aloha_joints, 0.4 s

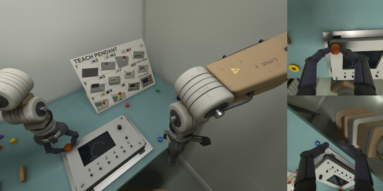R joints 108 2 -109 120 -66 6 36, 269 -81 101, 0 0 -100, -99 17 0, 32, tips 0 -25 146, 0 24 147. L joints 105 53 -118 134 -72 -6 -62, 275 321 69, 0 0 -100, 65 -76 0, 21, tips 0 20 145, 0 -18 147. Torso joints 533. Base. Camera 100 7 563, 69 4 -72, 7 -100 0
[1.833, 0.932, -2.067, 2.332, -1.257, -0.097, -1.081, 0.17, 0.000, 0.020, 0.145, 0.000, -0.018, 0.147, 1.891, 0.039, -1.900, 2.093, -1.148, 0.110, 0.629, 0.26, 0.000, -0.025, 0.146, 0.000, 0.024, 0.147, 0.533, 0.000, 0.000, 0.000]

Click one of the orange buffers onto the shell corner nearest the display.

[1.818, 0.931, -2.070, 2.329, -1.250, -0.113, -1.084, 0.06, 0.000, 0.017, 0.145, 0.000, -0.014, 0.146, 1.891, 0.039, -1.900, 2.093, -1.148, 0.110, 0.629, 0.26, 0.000, -0.024, 0.146, 0.000, 0.024, 0.147, 0.533, 0.000, 0.000, 0.000]
